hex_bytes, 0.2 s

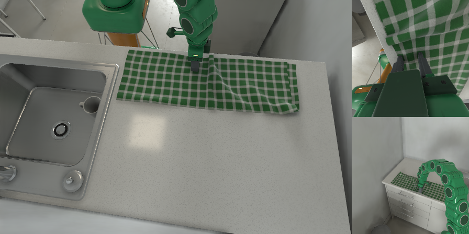R 46 639 462, 1 100 1, -13 1 -99, 41. Camera 1564, -4 93 35, 100 5 0

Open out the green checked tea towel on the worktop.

80080080080080080093A
